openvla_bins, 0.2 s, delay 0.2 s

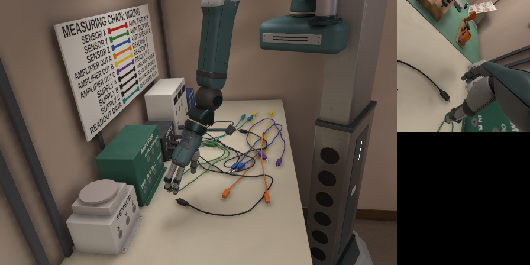R -44 131 839, -11 83 55, -53 42 -73, 86, tips 16 -5 124, 24 94 126, 6 98 125. Base. Camera 567, -9 -89 -44

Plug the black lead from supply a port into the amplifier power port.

126 134 129 128 131 128 131 128 135 128 128 122 128 128 123 128 128 128 128
